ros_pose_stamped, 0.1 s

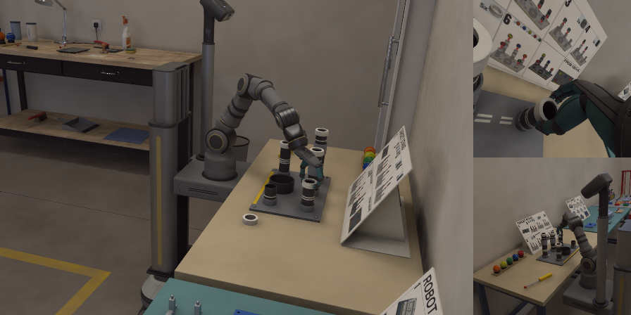R 463 -330 107, 0 0 -100, 86 -51 0, 41, tips 13 12 104, 18 66 105, 4 66 105. Base. Camera 585 -1716 701, -24 90 -36, 96 28 5
pose: {position: {x: 0.4629, y: -0.3295, z: 0.1071}, orientation: {x: 0.868, y: 0.496, z: 0.000, w: 0.000}}
gripper: {position: 0.0410}
thumb: {thumb_x: 0.0133, thumb_y: 0.0120, thumb_z: 0.1043}
index: {index_x: 0.0180, index_y: 0.0657, index_z: 0.1051}
middle: {middle_x: 0.0038, middle_y: 0.0656, middle_z: 0.1051}
base: {forward: 0.0000, left: 0.0000, turn_left: 0.000}

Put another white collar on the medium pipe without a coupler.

pose: {position: {x: 0.4630, y: -0.3290, z: 0.1072}, orientation: {x: 0.868, y: 0.496, z: 0.000, w: -0.001}}
gripper: {position: 0.0458}
thumb: {thumb_x: 0.0132, thumb_y: 0.0089, thumb_z: 0.1044}
index: {index_x: 0.0178, index_y: 0.0683, index_z: 0.1054}
middle: {middle_x: 0.0036, middle_y: 0.0684, middle_z: 0.1054}
